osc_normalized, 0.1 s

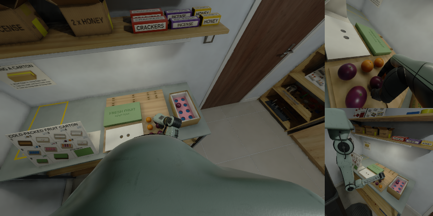R 465 -56 54, 5 2 -100, 83 55 5, 25, tips 20 25 149, 19 86 150, 8 52 79, -13 49 71. Base. Head -12 57. Camera 98 -14 890, 53 -11 -84, -20 -98 0

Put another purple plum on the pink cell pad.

[-0.001, 0.000, 0.055, 0.000, 0.000, 0.000, 0.82, 0.000, 0.000, 0.000, 0.000, 0.000, 0.000, 0.000, 0.000, 0.000, 0.000, 0.000, 0.000, 0.000, 0.000, 0.000, 0.000, 0.000]
